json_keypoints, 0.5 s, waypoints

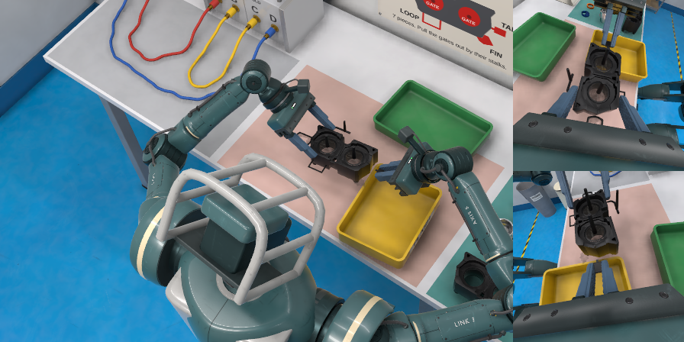R 457 -50 109, -2 73 -68, 100 2 0, 13. L 459 112 127, 1 -72 -69, -100 -2 0, 73. Base. Camera -365 -492 1594, 39 39 -83, 54 -83 -14
{"right": {"points": [459.2, -137.4, 190.9, 440.6, -50.2, 108.9, 473.5, -49.4, 108.9]}, "left": {"points": [457.1, 198.7, 210.4, 411.9, 111.3, 127.4, 505.2, 112.9, 127.4]}, "base": [0.0, 0.0, 0.000]}

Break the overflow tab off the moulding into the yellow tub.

{"right": {"points": [458.4, -141.6, 171.7, 446.2, -57.0, 87.0, 466.2, -56.5, 87.0]}, "left": {"points": [457.0, 199.0, 210.6, 416.6, 111.4, 127.8, 500.2, 112.8, 127.8]}}
